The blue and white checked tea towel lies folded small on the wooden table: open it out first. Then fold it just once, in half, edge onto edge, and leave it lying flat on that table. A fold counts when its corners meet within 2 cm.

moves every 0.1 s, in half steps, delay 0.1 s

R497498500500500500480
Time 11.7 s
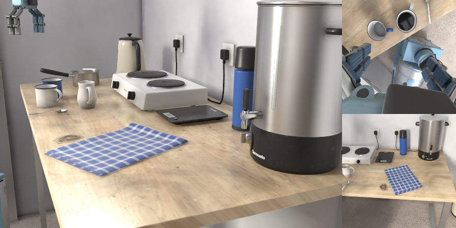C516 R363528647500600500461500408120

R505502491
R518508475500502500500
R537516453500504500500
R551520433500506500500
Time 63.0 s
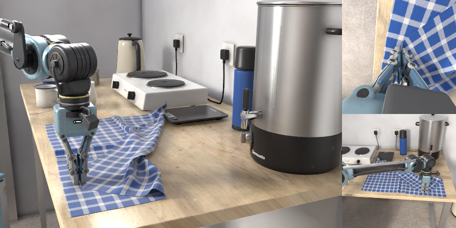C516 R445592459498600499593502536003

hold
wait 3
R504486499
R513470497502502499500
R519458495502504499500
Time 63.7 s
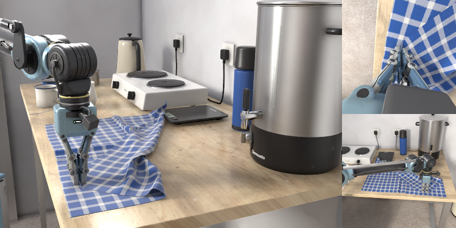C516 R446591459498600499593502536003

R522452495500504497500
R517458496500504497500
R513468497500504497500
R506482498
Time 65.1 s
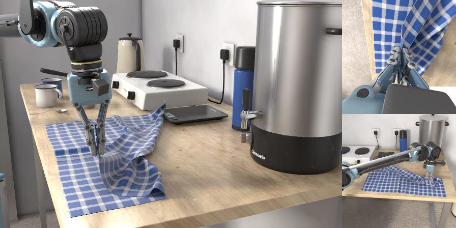C516 R461570456510599499598490518003

R596438485499532460500
R605448487501530456500
R609458489501526453500
R607468493502522455500
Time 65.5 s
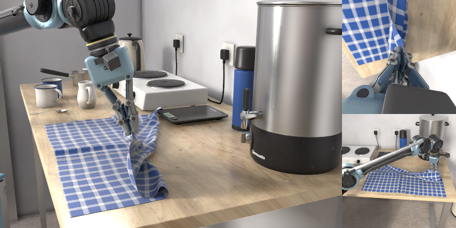C516 R482559453537593495593463497003

R600476494502520458500
R579484496501516466500
R554488497501512476500
R528492500502506486500
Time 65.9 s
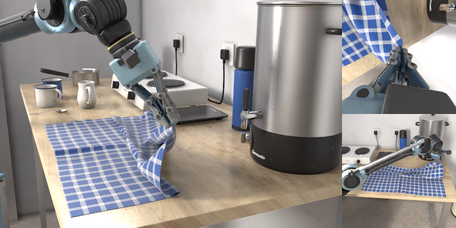C516 R499556451556582490581443487003

hold
R498496501
hold
hold
hold
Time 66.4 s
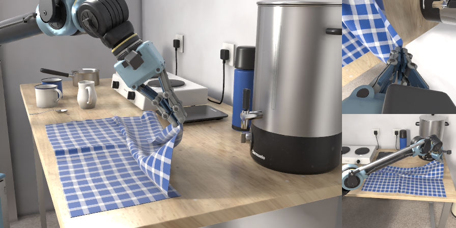C516 R501556451558581490580442486003

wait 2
R501498502500500497500
R520500502498500491500
R542502505497500487500
R572506509497500480500
R590510513494502474500
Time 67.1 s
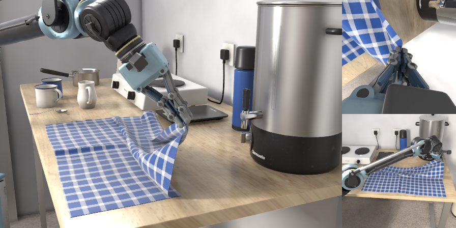C516 R507557452562577490576437487003

R597520512495502471500
R594528512495500471500
R590540510496500475500
R581548512495500478500
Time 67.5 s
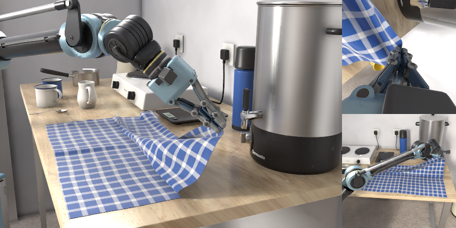C516 R527562454576564487563423489003

R564552510497500484500
R549554510498500488500
R536554507499500496500
R528554506500500500500
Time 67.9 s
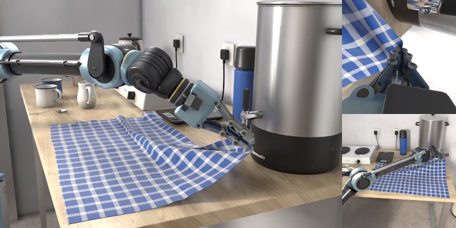C516 R540574456582556486555417490003

R522556505500500503500
R519556505500500503500
R518550506
R514540504501500502500
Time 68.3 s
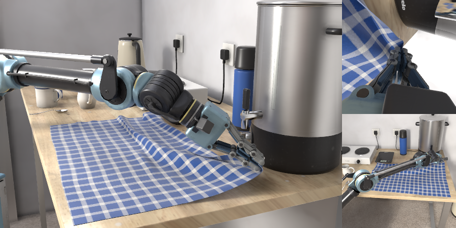C516 R545586457581557486557418490003

R507520502
hold
hold
hold
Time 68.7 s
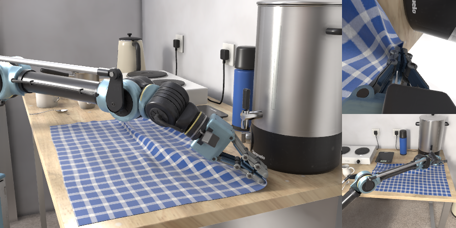C516 R547590457580558486557419490003

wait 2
R490474503500500503500
R479452506501500504500
R462430510502500509500
R450426512503500513500
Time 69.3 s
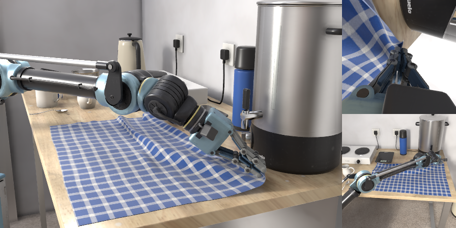C516 R544584458579560486559420490003

R428420519503500520500
R411430523504500527500
R393444527506502536500
R387466529508504545500
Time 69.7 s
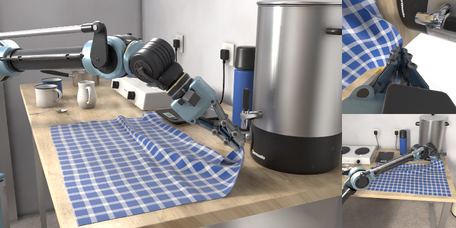C516 R528570462568572488571431487003

R383488533510506551500
R384508531511508552500
R392528528511504552500
R405542525511502552500
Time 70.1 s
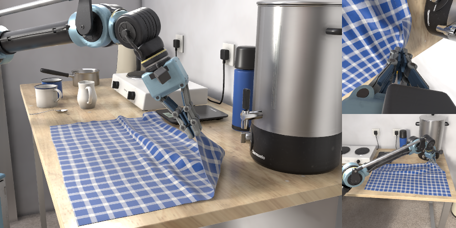C516 R505569468540591491589459480003

R419552521512500550500
R430554518509500544500
R446554513508500532500
R465550510505500522500
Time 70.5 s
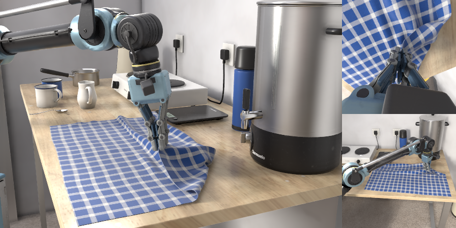C516 R490578472513599497597487478003

R477546506504500515500
R482540507503500510500
R488524502
R496506501500498503500
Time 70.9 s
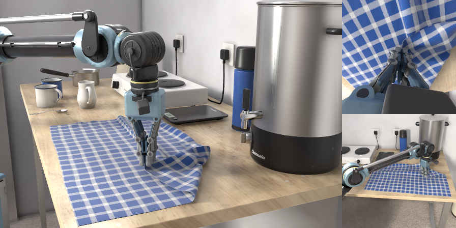C516 R483589474501600500597499477003

hold
hold
hold
R497498503500502500522
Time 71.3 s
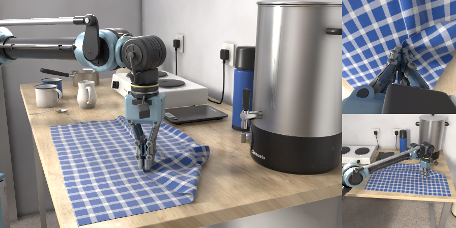C516 R483589473500600500598500478003

R494498502
R483500504
R471500505
R464490506
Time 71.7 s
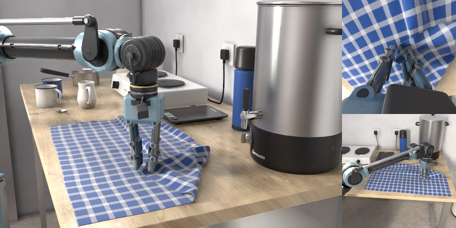C516 R481590474500600500597500477025

R465480505
R474466506
R485462504
R494472502
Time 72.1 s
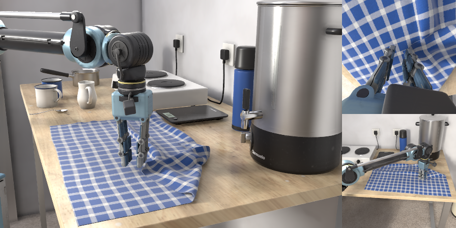C516 R475585475500600500597500477025

hold
hold
hold
R499482518500500500520
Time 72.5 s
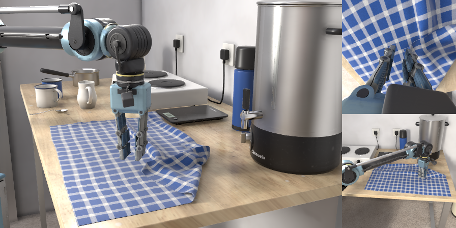C516 R475583475500600500597500477025

R500468541500502500500
R499452572500504500500
R500452592502506499500
R500462615502506499500
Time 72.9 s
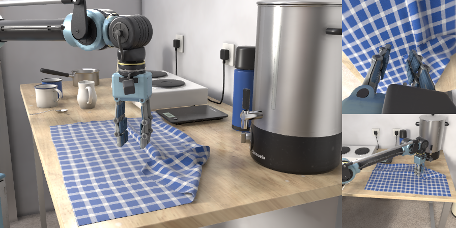C516 R475576488500600500597500475045

R501482630500506500500
R500492638500506500500
R500496638500506500500
R500496638501506502500
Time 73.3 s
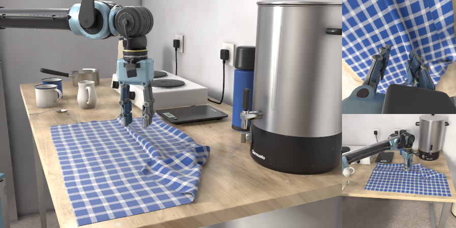C516 R476574512500600500596500471045

R500496638503506500500
R500496638503506500500
R500496638
R500498638500504500500
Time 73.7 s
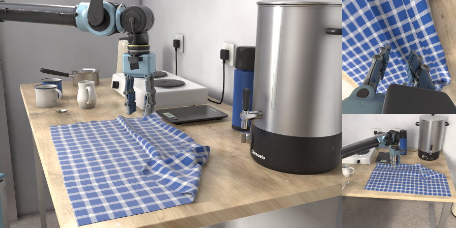C516 R477573541500600500594500467045

R500498638502506499500
R499502639503506500500
R498508635503504500500
R493512626503504500500
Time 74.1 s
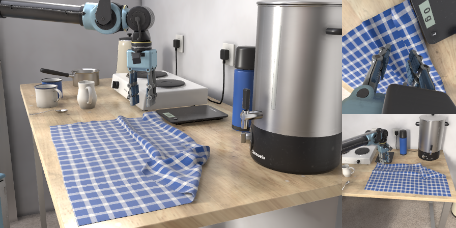C516 R477575573500600499593500463045

R494514610
R495512586
R496508559500502500500
R497502528
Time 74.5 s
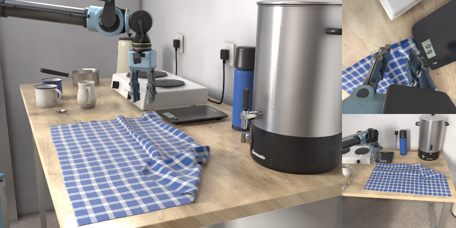C516 R476577591500600499592500462045

R498500510
R498498501503500500500
hold
hold
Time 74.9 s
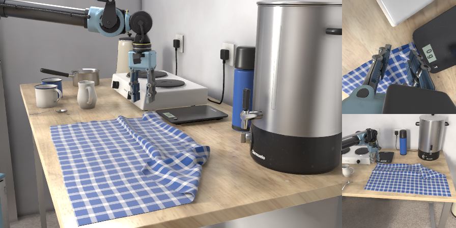C516 R476578593500600500592500461045

R500500497500490500497
R504502492500482500500
R506506488500472500500
R506508485500466500500
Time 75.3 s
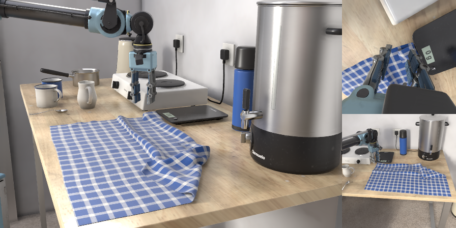C516 R477578591500600500595500469042

R507510484500462500500
R507510484498460501500
R506510485498460501500
R506510485500460500500
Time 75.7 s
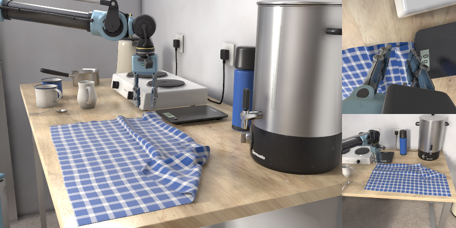C516 R479581588499600500600501497042

R507510484500460500500
R507510484500462500500
R507510487500464500500
R504512489500466500500
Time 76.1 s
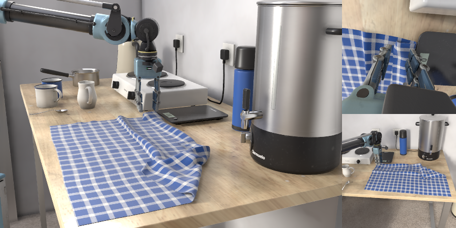C516 R480584584498600500597502525042

R502524493500478500500
R501532494
R500524497
hold
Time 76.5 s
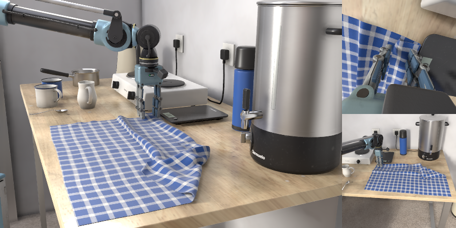C516 R481590583498600500593502538042

R498498501
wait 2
R500502503499498498500
R500508503
R497510503
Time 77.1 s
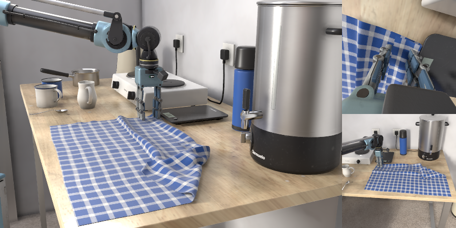C516 R481590583499600499592501538042

R498508501
R498498501
hold
hold
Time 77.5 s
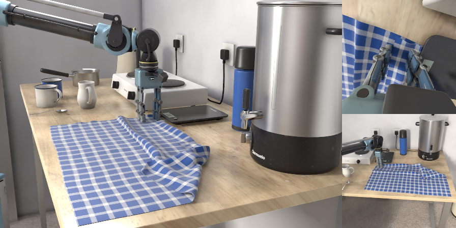C516 R481592583499600500592501538042

hold
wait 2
R498498501498500501490
R501498502
R504498502500500500484
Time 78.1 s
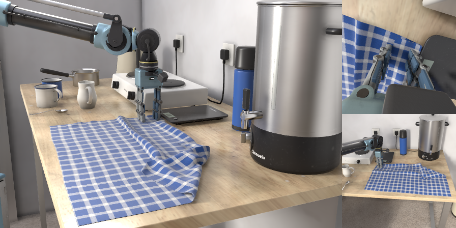C516 R481592583498600499592502538032

R505498503
R507498505500500500490
R507498505
R507498502500500500494
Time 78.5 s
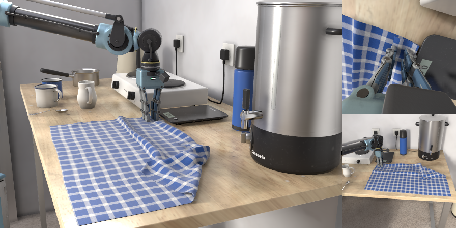C516 R483592584498600499592502538012

R507500502500500500494
R507500505
R504500505
hold
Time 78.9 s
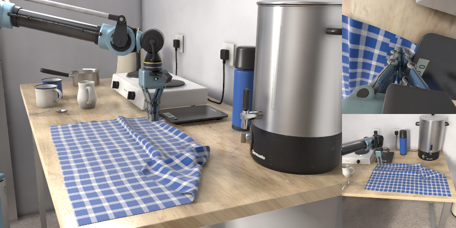C516 R485592584498600499592502538002

R500500500
hold
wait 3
R501484502
R504470505500502497500
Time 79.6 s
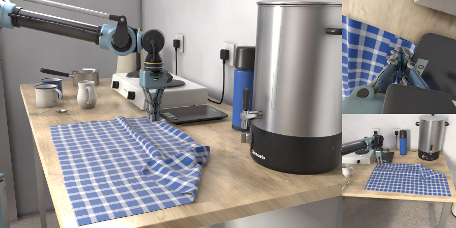C516 R485591584498600499592502538002

R505456506500502497495
R508452507500500497500
R508458507500500497500
R505468506
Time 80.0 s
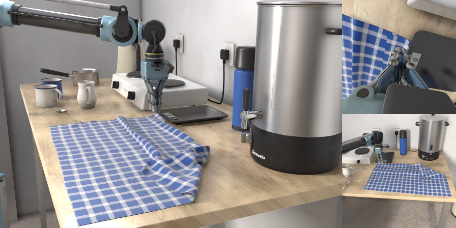C516 R487584585500600500593500538000

R501480504
hold
hold
hold
R496498501500508500540
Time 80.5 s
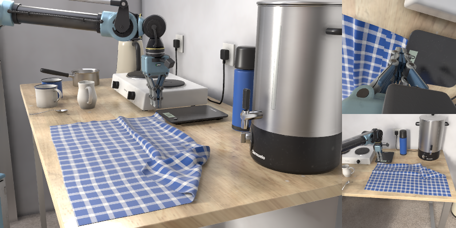C516 R487581586500600500593500537000

R493498501500516500500
R490498503500526500500
R488498504500532500500
R487498506500536500500
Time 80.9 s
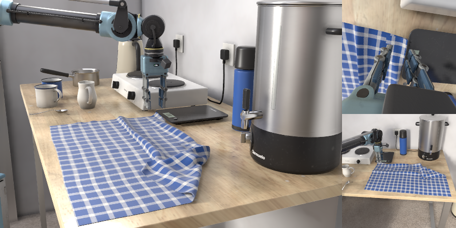C516 R486581586500600500597500524041

R485498504500536500500
R485498504500536500500
R485498504500538500500
R487500506500538500500
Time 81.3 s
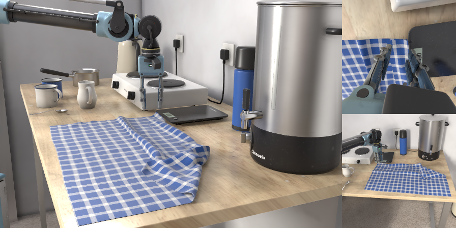C516 R483581587500600500600500494040

R487500506501536502500
R487504506501536502500
R484508505501536502500
R482516507501536502500
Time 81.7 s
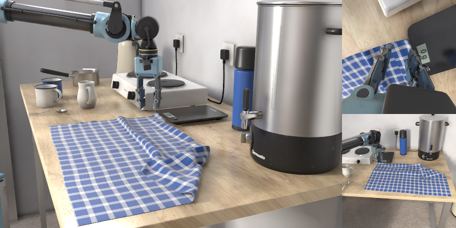C516 R481582588500600500596500471040

R482522507501532502500
R487530506500520500500
R491532502500510500500
R496520501
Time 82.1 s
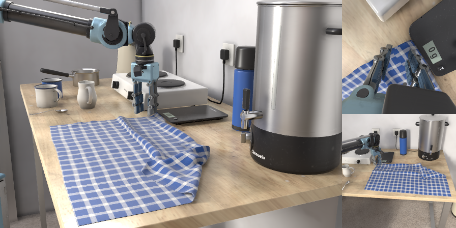C516 R478589589500600501588501453040

hold
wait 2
R498498501
R498502501
R498506501498498501500
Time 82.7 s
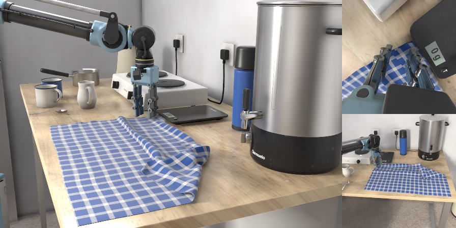C516 R478590589499600501588501453040

R498508501
R498510501
R498510501
R498498501
